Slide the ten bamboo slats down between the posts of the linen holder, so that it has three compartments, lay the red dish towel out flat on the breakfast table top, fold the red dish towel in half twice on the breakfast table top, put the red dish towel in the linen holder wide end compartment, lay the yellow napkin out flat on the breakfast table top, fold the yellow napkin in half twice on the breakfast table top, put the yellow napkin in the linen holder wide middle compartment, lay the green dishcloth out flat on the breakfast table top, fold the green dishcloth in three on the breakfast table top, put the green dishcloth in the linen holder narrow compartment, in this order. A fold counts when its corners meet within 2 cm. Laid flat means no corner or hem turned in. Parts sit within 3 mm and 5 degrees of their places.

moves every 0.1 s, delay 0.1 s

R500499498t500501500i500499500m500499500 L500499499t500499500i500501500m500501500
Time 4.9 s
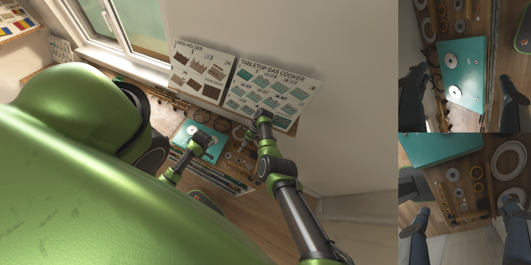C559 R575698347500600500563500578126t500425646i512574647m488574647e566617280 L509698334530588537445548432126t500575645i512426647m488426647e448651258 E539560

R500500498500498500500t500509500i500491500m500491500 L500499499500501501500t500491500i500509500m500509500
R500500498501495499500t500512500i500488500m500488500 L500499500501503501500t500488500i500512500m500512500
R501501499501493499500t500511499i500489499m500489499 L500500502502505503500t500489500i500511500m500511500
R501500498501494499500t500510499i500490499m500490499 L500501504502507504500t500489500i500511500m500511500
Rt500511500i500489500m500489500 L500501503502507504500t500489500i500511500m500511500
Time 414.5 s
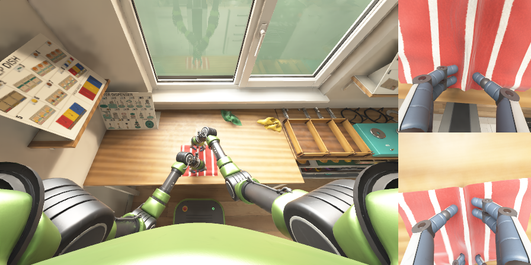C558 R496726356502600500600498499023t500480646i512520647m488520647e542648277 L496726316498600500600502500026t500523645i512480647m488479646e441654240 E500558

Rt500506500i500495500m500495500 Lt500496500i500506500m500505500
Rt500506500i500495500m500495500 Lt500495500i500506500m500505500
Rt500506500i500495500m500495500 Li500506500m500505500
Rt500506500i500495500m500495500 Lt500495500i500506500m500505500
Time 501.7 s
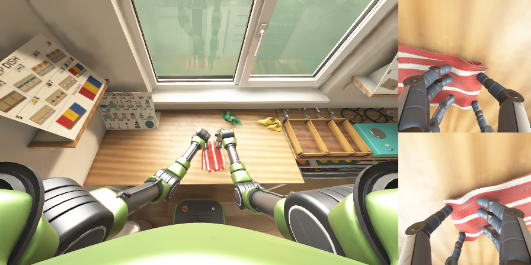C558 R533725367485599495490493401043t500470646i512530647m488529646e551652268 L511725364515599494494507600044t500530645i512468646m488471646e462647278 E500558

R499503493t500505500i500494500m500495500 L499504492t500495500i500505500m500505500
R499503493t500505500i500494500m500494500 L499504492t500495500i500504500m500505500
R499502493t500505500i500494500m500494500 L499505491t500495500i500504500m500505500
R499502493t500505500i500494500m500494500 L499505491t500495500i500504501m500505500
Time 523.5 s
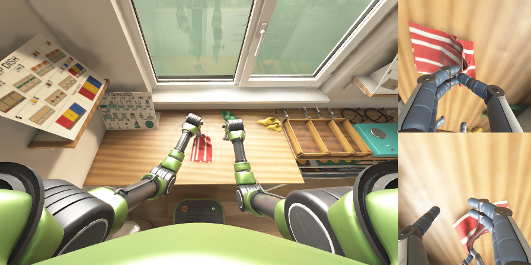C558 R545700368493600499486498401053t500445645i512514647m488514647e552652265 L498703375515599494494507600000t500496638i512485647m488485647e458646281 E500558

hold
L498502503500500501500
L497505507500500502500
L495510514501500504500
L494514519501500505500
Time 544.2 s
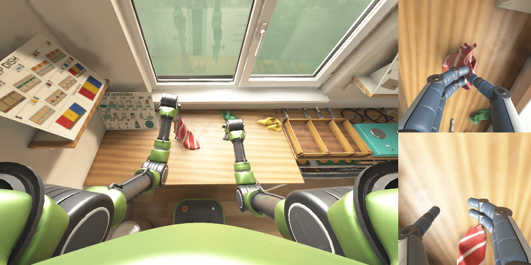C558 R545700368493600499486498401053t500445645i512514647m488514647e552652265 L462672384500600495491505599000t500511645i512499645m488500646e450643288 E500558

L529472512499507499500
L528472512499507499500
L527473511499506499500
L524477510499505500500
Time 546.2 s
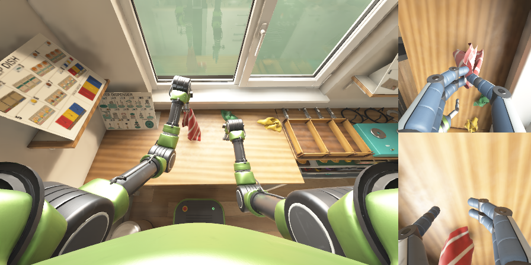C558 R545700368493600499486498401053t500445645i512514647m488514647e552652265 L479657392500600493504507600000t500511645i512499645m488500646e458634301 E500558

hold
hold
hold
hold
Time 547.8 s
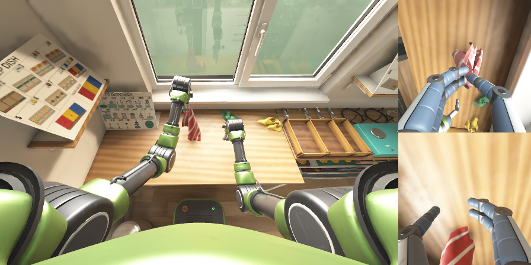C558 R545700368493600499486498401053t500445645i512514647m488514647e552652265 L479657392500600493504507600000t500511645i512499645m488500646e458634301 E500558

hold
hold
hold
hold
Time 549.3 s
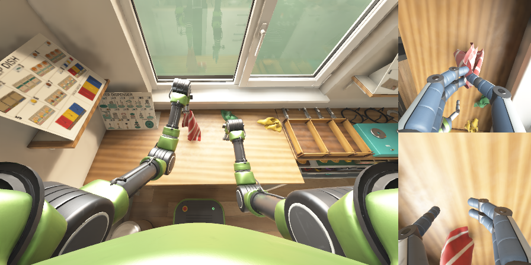C558 R545700368493600499486498401053t500445645i512514647m488514647e552652265 L479659389500600493503507600000t500511645i512499645m488500646e457636298 E500558

L493525468502497500500
L494526468502497500500
L494526469501497500500
L495525469501496500500
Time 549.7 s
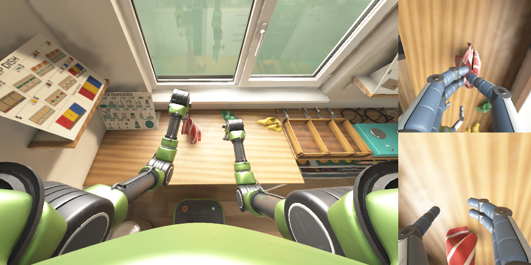C558 R545700368493600499486498401053t500445645i512514647m488514647e552652265 L477667380500600495499505600000t500511645i512499645m488500646e455643288 E500558

L495524468501496500500
L495524467501497500500
L493524467502497500500
L491525468501497500500
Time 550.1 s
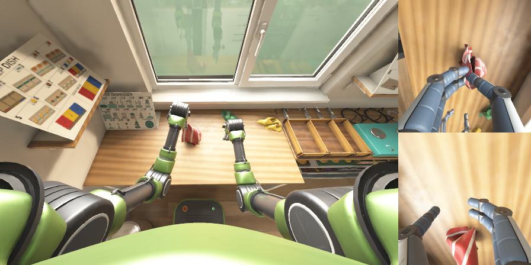C558 R545700368493600499486498401053t500445645i512514647m488514647e552652265 L475675370501600497495503600000t500511645i512499645m488500646e453648277 E500558

L489526469501497500500
L488527471500497500500
L487527471500497500500
L487527472500497500500
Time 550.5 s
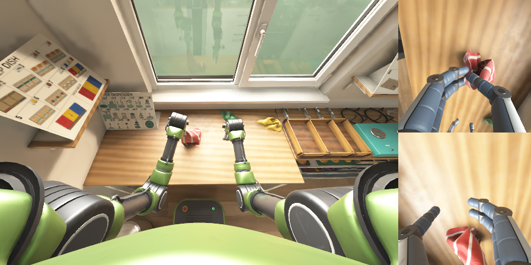C558 R545700368493600499486498401053t500445645i512514647m488514647e552652265 L472683361501600498492502600000t500511645i512499645m488500646e449652265 E500558

L488527472500497500500
L488527472500497500500
L488527472500497501500
L488526472500497501500
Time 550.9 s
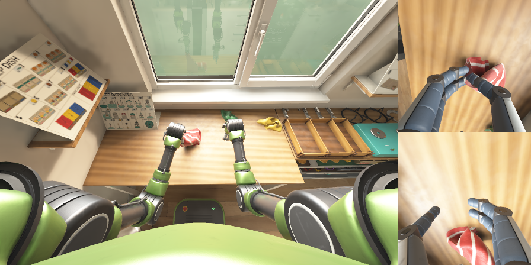C558 R545700368493600499486498401053t500445645i512514647m488514647e552652265 L468692352501600498489502599000t500511645i512499645m488500646e446654255 E500558

L488526473500497500500
L487525472500497500500
L486525472500496500500
L483523475500496500500
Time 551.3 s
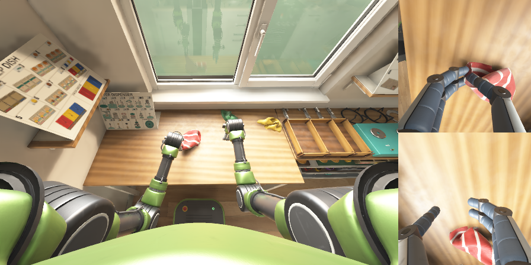C558 R545700368493600499486498401053t500445645i512514647m488514647e552652266 L465700344500600498486502599000t500511645i512499645m488500646e443654245 E500558

L479521478500495500500
L474519483500494500500
L469518486500494500500
L466516488500493500500
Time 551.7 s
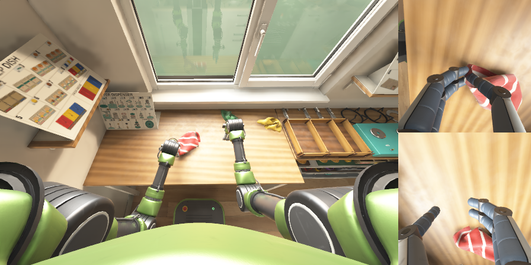C558 R545700368493600499486498401053t500445645i512514647m488514647e552652266 L460707338501600498482502598000t500511645i512499645m488500646e441654237 E500558

L465515489501493501500
L469513490501494501500
L476511491500495501500
L485507494500497500500
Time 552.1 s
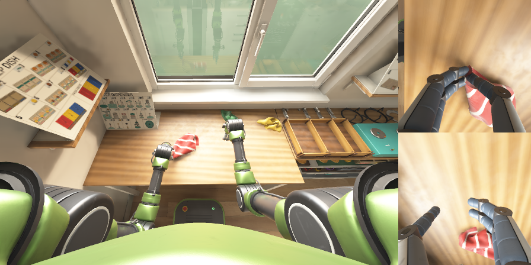C558 R545700368493600499486498401053t500445645i512514647m488514647e552652266 L448713334501600498474502596000t500511645i512499645m488500646e442654232 E500558

hold
L497501498
hold
hold
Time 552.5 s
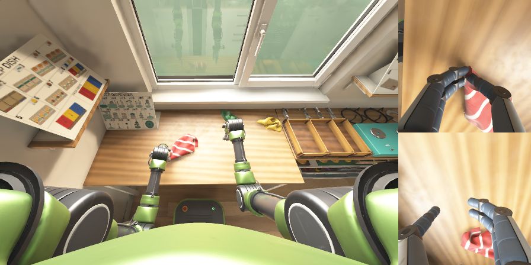C558 R545700368493600499486498401053t500445645i512514647m488514647e552652266 L444715332501600498471502596000t500511645i512499645m488500646e442653231 E500558

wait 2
R493500501500499500500t500509500i500517500m500517500
R485501502500497499500t500512500
R473501505500494499500t500512500
R464502506500492499500t500512500
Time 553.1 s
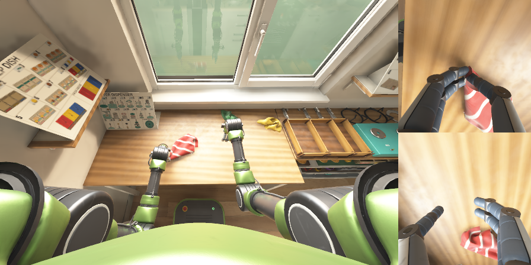C558 R542700369493600499488498401057t500454645i512528647m488528647e552652266 L444714332501600498471502596000t500511645i512499645m488500646e442653231 E500558

R457503508500491499500t500512500
R454503509500490499500t500502500i500498500m500498500
R453504509499490499500t500510498i500490498m500490498
R453504509499490499500t500502500i500499500m500499500
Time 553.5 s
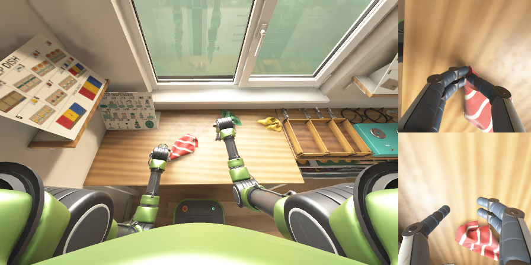C558 R529701372495600498497497400049t500464645i512530647m488530647e549651270 L444714332501600498471502596000t500511645i512499645m488500646e442653231 E500558

R453504509500490499500t500511498i500495499m500496499
R454504509500490499500t500500501i500505501m500505501
R454504508500490499500
R454504508500490499500
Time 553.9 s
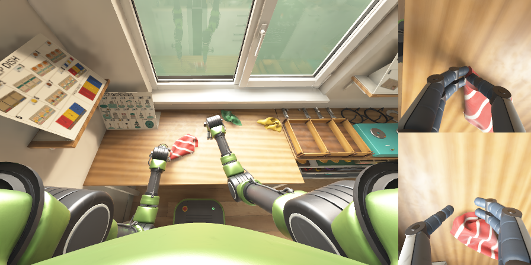C558 R514703375497600496508497400040t500470645i512527646m488528646e544649276 L444714332501600498471502596000t500511645i512499645m488500646e442653230 E500558

R454503507500490499500
R455503507500490499500m500501500
R456502508500490499500i500501500m500501500
R456503508500490499500
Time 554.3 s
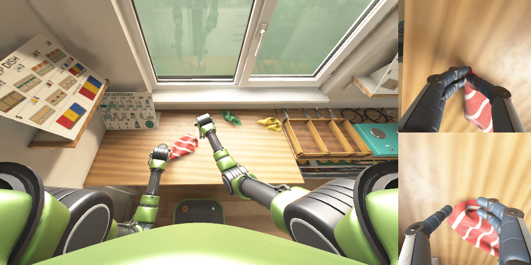C558 R500704377499600496519496402045t500468646i512530647m488530647e539646282 L444714332501600498471502596000t500511645i512499645m488500646e442653230 E500558

R455502509500490499500
R456502509500491499500
R462501508500492499500
R471502506500494499500
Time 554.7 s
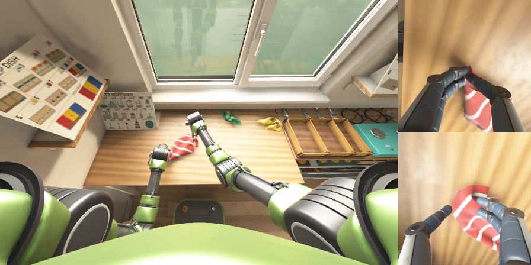C558 R486705380501600495529495405045t500468646i512531647m488531647e532641289 L444714332501600498471502596000t500511645i512499645m488500646e442653230 E500558

R483501503500496500500
hold
R498499500
hold
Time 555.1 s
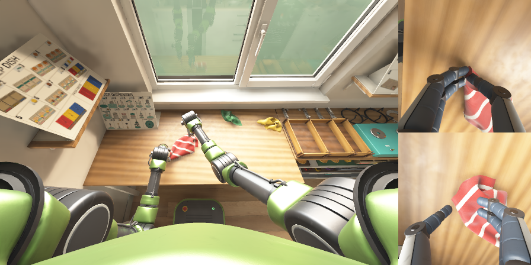C558 R480706382502600495534495406045t500468646i512531647m488531647e527637293 L444715332501600498471502596000t500511645i512499645m488500646e443653230 E500558

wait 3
R501499499
hold
hold
R501501499 L501502499
R501508499e500509501 L500508499e500509501
R501517499e500518501 L500517499e500518501
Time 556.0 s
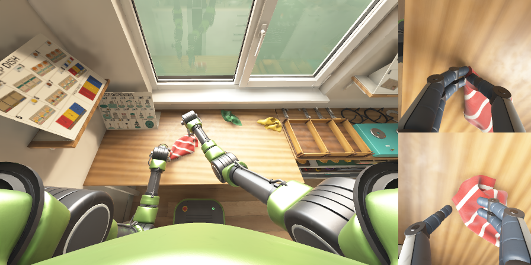C558 R480706382502600495534495406045t500468646i512531647m488531647e527637293 L444715332501600498471502596000t500511645i512499645m488500646e443653230 E500558

R501523499e500526500 L500523499e500526501
R501523499e500525500 L501523500e500526501
R501516499e500518501 L501517500e500519501
hold
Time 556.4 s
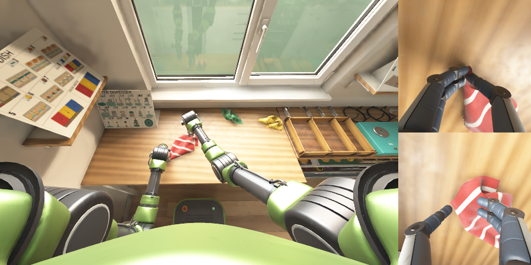C558 R480706382502600495534495406045t500468646i512531647m488531647e527637293 L444715332501600498471502596000t500511645i512499645m488500646e443653230 E500558

hold
hold
hold
R500500499
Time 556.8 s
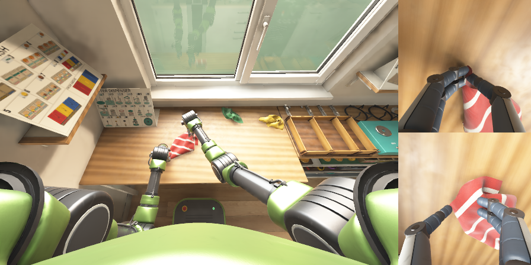C558 R480706382502600495534495406045t500468646i512531647m488531647e527637293 L444714332501600498471502596000t500511645i512499645m488500646e443653231 E500558

R497500499
R493501499499499499500
R487502499499498499500
R483504499498497499500
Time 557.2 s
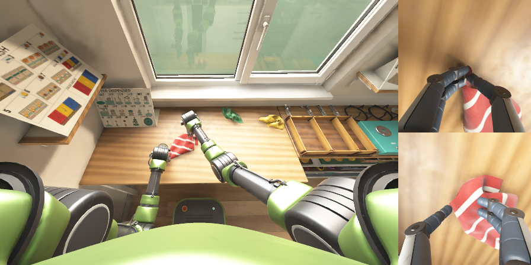C558 R479706382502600495534494406045t500468646i512531647m488531647e527637293 L444714332501600498471502596000t500511645i512499645m488500646e442653231 E500558

R483509499
R484513499498498500500
R489519499
R493521500499499500500
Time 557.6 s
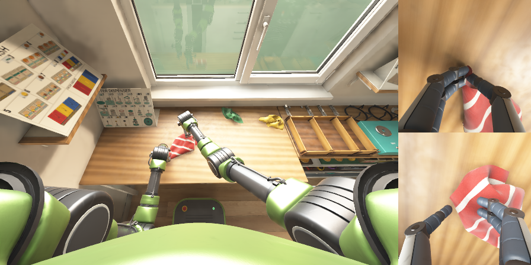C558 R474709382503600493536492407045t500468646i512531647m488531647e523633297 L444715332501600498471502596000t500511645i512499645m488500646e443653231 E500558

R497520500
R500516500
hold
hold
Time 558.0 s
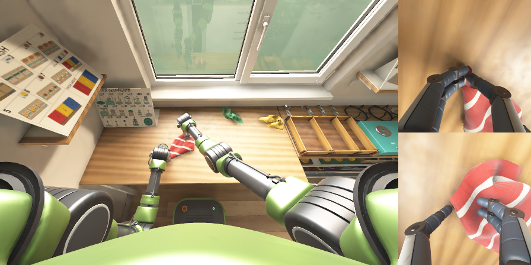C558 R472715382504600492537491408045t500468646i512531647m488531647e520628301 L444715332501600498471502596000t500511645i512499645m488500646e443653230 E500558

R501501499
hold
hold
hold
hold
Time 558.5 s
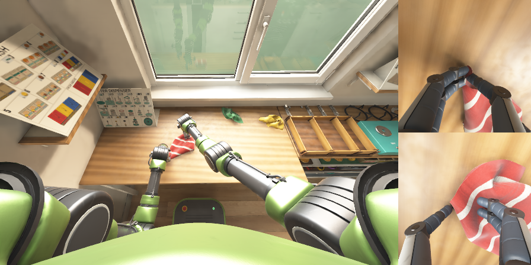C558 R472716382503600492537491408046t500468646i512531647m488531647e519627301 L444715332501600498471502596000t500511645i512499645m488500646e443653230 E500558

R501499498t500505500i500495500m500495500
R502500496
R503501495t500505500i500495500m500495500
R503501494t500505500i500495500m500495500
R503501493t500505500i500495500m500495500
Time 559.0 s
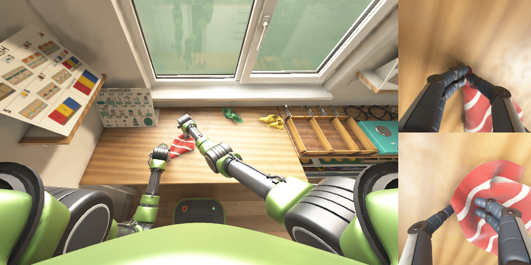C558 R473716381503600492537491407036t500473646i512526647m488526647e520628301 L444715332501600498471502596000t500511645i512499645m488500646e443653231 E500558

R503501493t500505500i500495500m500495500
R504501493t500505500i500495500m500495500
R504501494t500505500i500495500m500495500
Rt500505500i500495500m500496500
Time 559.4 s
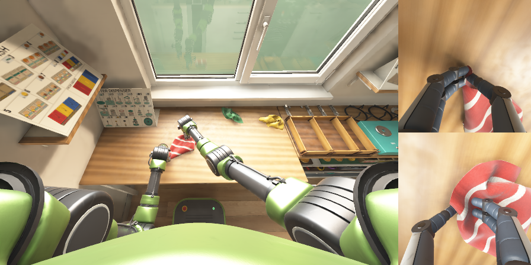C558 R473717380503600492537491407024t500479646i512520647m488520646e521631299 L444715333501600498471502596000t500511645i512499645m488500646e443653231 E500558

R502501497t500505500i500495500m500496501
Rt500505500i500495500m500496501
Rt500506500i500494500
Rt500506500i500494500m500495500
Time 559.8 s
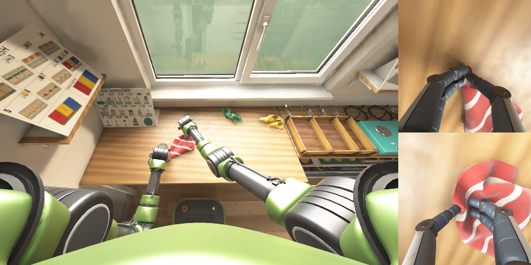C558 R474716379503600492537491407015t500484646i512516647m488516647e522632298 L444715333501600498471502596000t500511645i512499645m488500646e443653231 E500558

Rt500507499i500493499m500494499
Rt500507499i500493499m500494500
Rt500507499i500493499
Rt500502499i500493499m500499500
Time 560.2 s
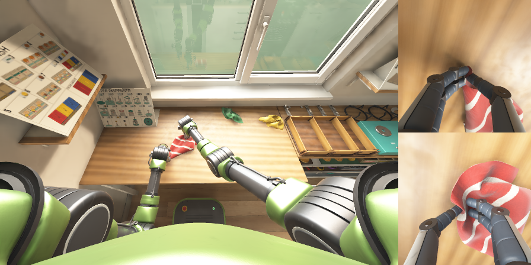C558 R474716379503600492537491408007t500489646i512511647m488513647e522632298 L444715333501600498471502596000t500511645i512499645m488500646e443653231 E500558

Rt500503499i500497499m500498499
Rt500515493i500489495m500489496
Rt500525486i500481490m500480491
Rt500531480i500475487m500475488
Rt500530481
Rm500477489
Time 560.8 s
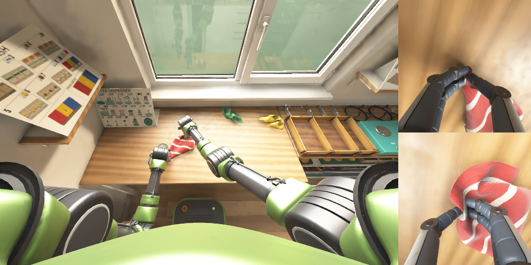C558 R474717379503600492537491408001t500491645i512509646m488511646e522632298 L444715333501600498471502596000t500511645i512499645m488500646e443653231 E500558

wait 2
L500499499
R501498499e500496500 L500495499e500496500
R501490499e500488500 L500488499e500488500
R501481499i500477488e500480500 L501479499e500480501
R501475499e499474501 L501475499e500474501
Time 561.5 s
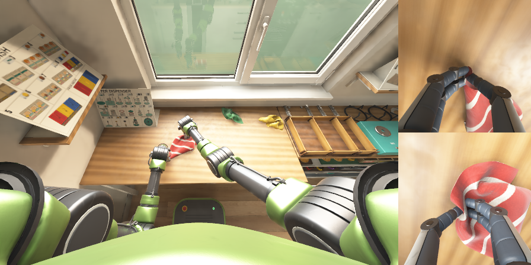C558 R474717379503600492537491408001t500492645i512508646m488511646e522633297 L444714332501600498471502596000t500511645i512499645m488500646e443654230 E500558

R501476499e499475501 L501476499e500476501
R501484498e499482501 L501484499e500484501
hold
hold
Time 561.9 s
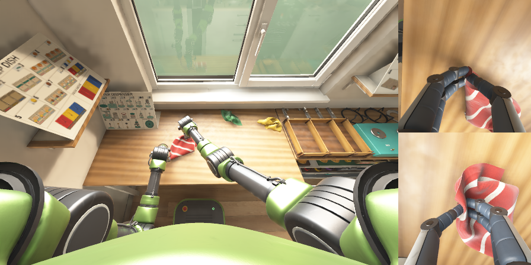C558 R474717379503600492537491407001t500492645i512508646m488511646e522632297 L444714332501600498471502596000t500511645i512499645m488500646e443654230 E500558

hold
hold
R501498499
hold
R501496499 L501498499
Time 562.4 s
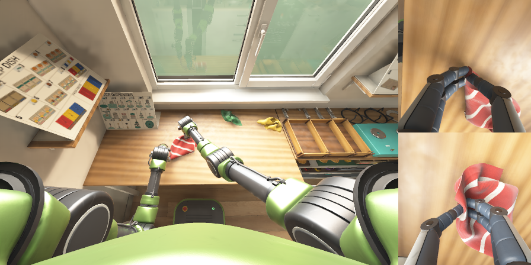C558 R474717379503600492537491407001t500492645i512508646m488511646e522632297 L444714332501600498471502596000t500511645i512499645m488500646e443653230 E500558

R500492499 L501495499
R500485499 L501491500
R501478499 L501487500
R503471498 L502481499
